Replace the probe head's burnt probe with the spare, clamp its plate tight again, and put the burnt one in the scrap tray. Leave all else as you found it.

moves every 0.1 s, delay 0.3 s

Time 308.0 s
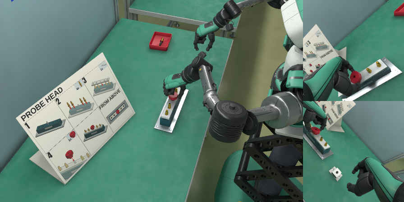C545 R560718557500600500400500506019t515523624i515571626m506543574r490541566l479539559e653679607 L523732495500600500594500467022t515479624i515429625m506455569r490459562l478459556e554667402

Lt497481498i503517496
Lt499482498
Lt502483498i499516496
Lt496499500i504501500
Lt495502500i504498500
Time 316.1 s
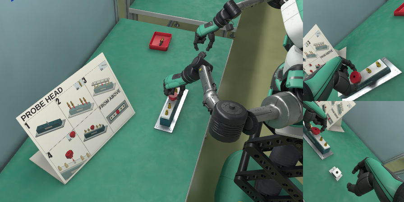C545 R560718557500600500400500506019t515523624i515571626m506543574r490541566l479539559e653679607 L524732495500600500594500467019t505476624i524431626m506455569r490459562l478459556e554667402

Lt496501500i504499500
Lt496503500i503498500
Lt501505500i499495500
L500500500t509508500i491492500
Lt517508500i483492500
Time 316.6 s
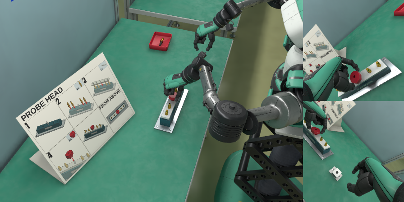C545 R560718557500600500400500506019t515523624i515571626m506543574r490541566l479539559e653679607 L523732495500600500594500467014t495473624i535434625m506455569r490459562l478459556e554667402

Lt519506500i483495500
Lt513500500i489501500
Lt506493499i497508499
Lt501486498i500514498
Lt500485497i501515497
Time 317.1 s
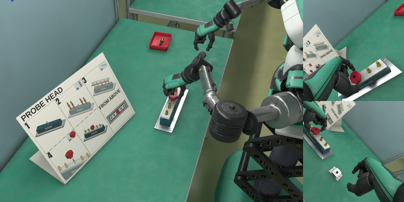C545 R560718557500600500400500506019t515523624i515571626m506543574r490541566l479539559e653679607 L523732495500600500594500467027t514482624i516425626m506455569r490459562l478459556e554668402

Lt497487497i502514497
Lt495487497i503514497
Lt495486498i505514497
Lt494485498i506515497
Lt494484497i506515496
Lt495483497i505516496
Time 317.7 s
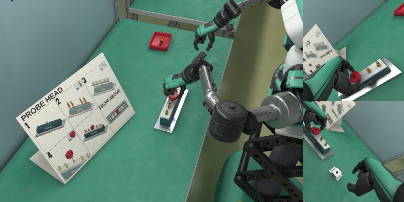C545 R560718557500600500400500506019t515523624i515571626m506543574r490541566l479539559e653679607 L524732495500600500594500467021t514478624i516429625m506455569r490459562l478459556e554668402

Lt496482498i503517496
Lt499482498i501516496
Lt501483498i498515496
Lt496499500i504500500
Lt495503500i504497500
